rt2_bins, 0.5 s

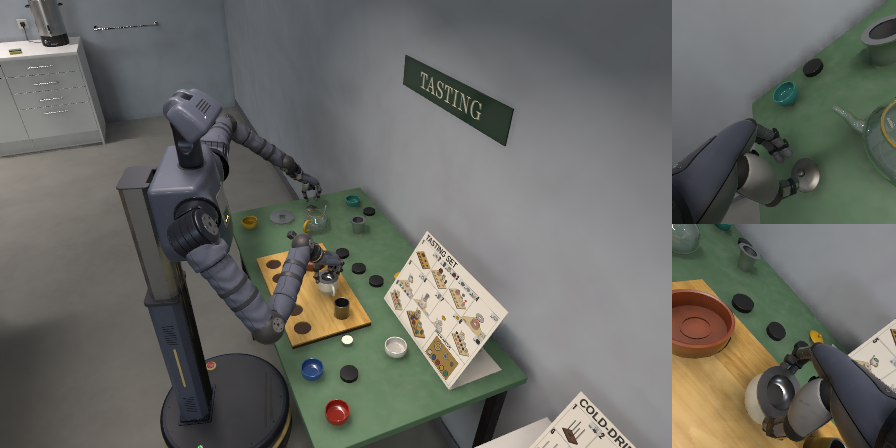R 439 29 87, 0 0 -100, 86 51 0, 68, tips 16 6 124, 23 89 125, 6 89 125, -10 42 59, -22 41 53. L 423 610 65, 0 0 -100, -94 -35 0, 26, tips 15 -26 125, 24 -67 125, 6 -67 125, -10 -40 66, -22 -39 60. Base. Camera 324 -1249 1186, 9 82 -56, 99 -11 0

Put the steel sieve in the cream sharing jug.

0 128 127 146 128 128 128 59 128 123 128 128 131 128 128 132 128 128 128 131 128 127 131 128 128 128 128 128 128 186 128 128 128 128 128 128 128 128 128 128 128 128 128 128 128 128 128 128
